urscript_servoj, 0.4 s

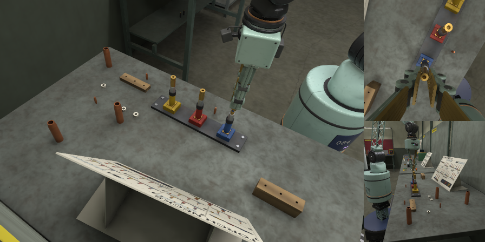R joints 84 14 131 0 36 33, 80 -506 185, 0 0 -100, -89 45 0, 16. Torso joints 50. Base. Camera 545 -819 699, -62 20 -76, 23 97 6
servoj([1.4691, 0.2383, 2.2806, -0.0074, 0.6220, 0.5754])
rq_move(232)
set_torso([0.050])
set_base([0.000, 0.000, 0.0000])

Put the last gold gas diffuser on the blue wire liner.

servoj([1.4716, 0.2620, 2.2963, -0.0062, 0.5829, 0.5721])
rq_move(255)
set_base([0.000, 0.000, -0.0002])
